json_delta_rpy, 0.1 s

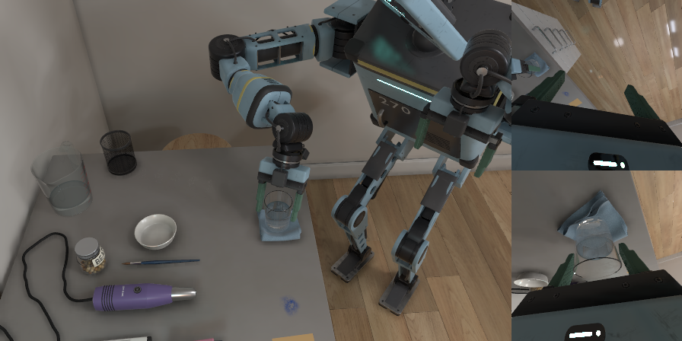R 547 -106 61, 42 16 -89, -34 94 0, 77. L 405 188 319, 0 0 -100, 0 100 0, 110. Camera 1143 350 917, -54 -48 -69, -66 75 0

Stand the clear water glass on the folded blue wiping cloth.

{"right": {"grip": 0.80}}
